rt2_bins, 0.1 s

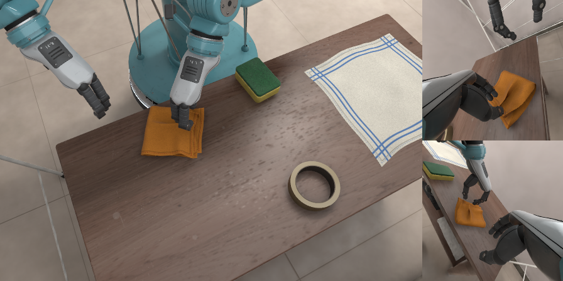R 455 -20 606, 0 0 -100, 41 91 0, 44, tips 15 18 125, 21 76 126, 4 76 125. L 394 149 553, 0 0 -100, -100 2 0, 25, tips 15 -27 125, 21 -66 126, 4 -67 125. Camera 711 302 1099, -44 -15 -89, -32 95 0

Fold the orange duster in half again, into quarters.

0 128 128 128 128 128 128 139 128 128 128 128 128 128 128 128 128 130 127 126 128 128 130 188 128 128 128 128 128 128 128 128 128
